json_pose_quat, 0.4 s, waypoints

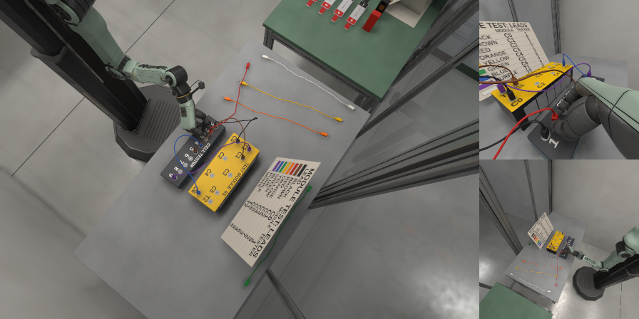R 537 -161 82, 62 -1 -78, -1 -100 0, 3, tips 19 42 148, 21 73 151, 8 55 75, -14 52 67. Base. Camera 781 -509 1289, -6 21 -98, 96 29 0
{"arm": {"position": [0.537, -0.161, 0.082], "rotation": [0.002, 0.945, -0.007, 0.328], "gripper": 0.003, "thumb": [0.019, 0.042, 0.148], "index": [0.021, 0.073, 0.151], "middle": [0.008, 0.055, 0.075], "ring": [-0.014, 0.052, 0.067]}, "base": [0.000, 0.000, 0.000]}

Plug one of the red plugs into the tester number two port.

{"arm": {"position": [0.521, -0.161, 0.112], "rotation": [0.003, 0.946, -0.006, 0.325], "gripper": 0.014, "thumb": [0.019, 0.034, 0.149], "index": [0.020, 0.080, 0.150], "middle": [0.008, 0.054, 0.081], "ring": [-0.014, 0.049, 0.075]}, "base": [-0.001, 0.000, 0.000]}
